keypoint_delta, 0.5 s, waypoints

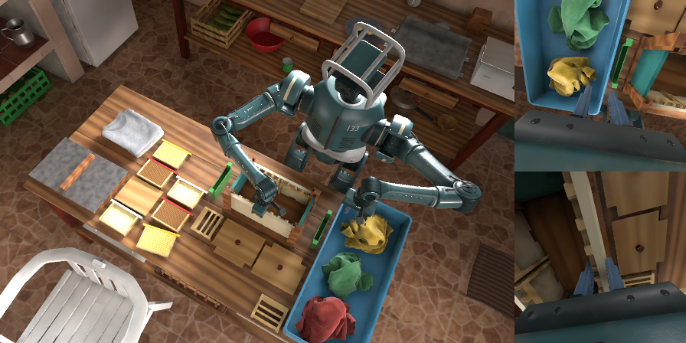R 104 1392 581, 0 100 0, -48 0 -88, 22. L 432 1276 536, -1 100 0, -88 -1 48, 30. Base. Camera 1548, 5 88 48, 100 -6 0

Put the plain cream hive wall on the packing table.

R499340500487501481508500520 L500500500500500500500500500 B500500500
